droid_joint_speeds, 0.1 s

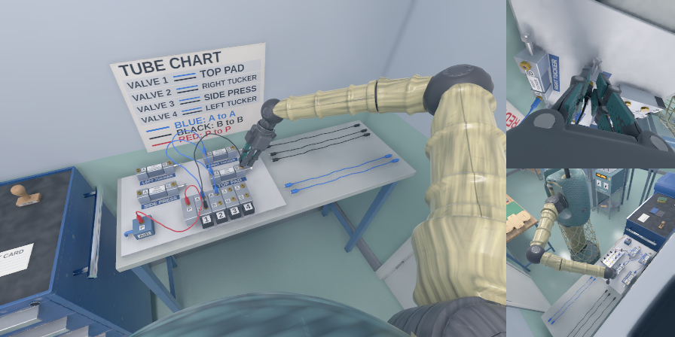R joints 97 48 59 94 -63 -48 -62, 782 -211 82, 1 43 -90, -100 -4 -3, 14. Torso joints 766. Base. Head -18 47. Camera 125 -25 765, 65 -21 -73, -31 -95 0

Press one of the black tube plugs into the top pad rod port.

[0.00, 0.00, 0.00, 0.01, -0.01, 0.01, 0.02, 0.75, 0.004, 0.000, 0.000, 0.00, 0.00, 0.00]
